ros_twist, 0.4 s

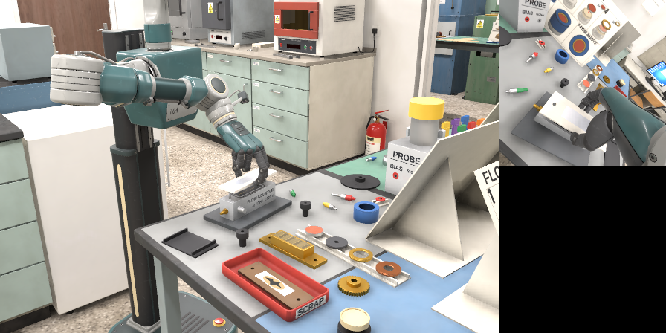R 448 -132 98, 0 0 -100, 100 -9 0, 47, tips 15 14 125, 24 76 125, 6 76 125, -10 42 56, -22 42 51. Base. Camera 1084 -1032 524, -54 77 -34, 82 57 -2

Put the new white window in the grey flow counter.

twist: {linear: {x: 0.000, y: 0.000, z: -0.015}, angular: {x: 0.00, y: 0.00, z: 0.00}}
gripper: {position: 0.032}
thumb: {thumb_x: 0.000, thumb_y: 0.000, thumb_z: 0.000}
index: {index_x: 0.000, index_y: 0.000, index_z: 0.000}
middle: {middle_x: 0.000, middle_y: 0.000, middle_z: 0.000}
ring: {ring_x: 0.000, ring_y: 0.000, ring_z: 0.000}
little: {little_x: 0.000, little_y: 0.000, little_z: 0.000}
cmd_vel: {linear: {x: 0.000, y: 0.000}, angular: {z: 0.000}}
